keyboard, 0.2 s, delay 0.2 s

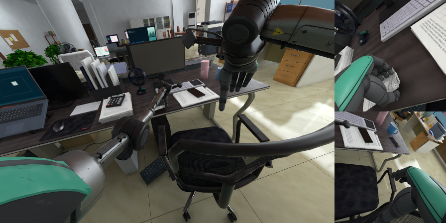R 158 197 312, 0 100 0, 51 0 86, 96, tips 15 -12 123, 21 106 124, 4 106 125, -13 107 122, -28 104 102. L -73 455 677, 0 100 2, 41 2 -91, 39, tips 15 -21 124, 21 -75 125, 4 -75 126, -12 -73 121, -28 -75 110. Camera 1221, -7 60 80, 99 12 0

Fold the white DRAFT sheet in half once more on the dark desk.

L> s1 x17 thumb 0 -1 0 index 0 1 0 middle 0 1 0 ring 0 1 0
